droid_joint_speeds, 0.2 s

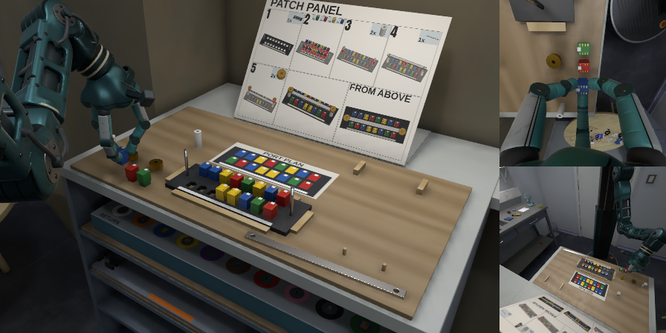R joints -12 26 95 -38 -102 -125, 532 27 65, 0 -1 -100, -53 85 0, 16, tips 0 -18 152, 16 9 152, -12 7 150. Torso joints 709. Base. Camera -178 -289 464, 86 9 -51, 10 -99 0

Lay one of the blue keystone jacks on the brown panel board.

[-0.02, -0.09, -0.24, 0.02, 0.25, 0.22, 1.00, 0.000, 0.010, -0.005, -0.010, -0.010, -0.005, 0.009, -0.009, -0.007, 0.000, 0.000, 0.000, 0.00]
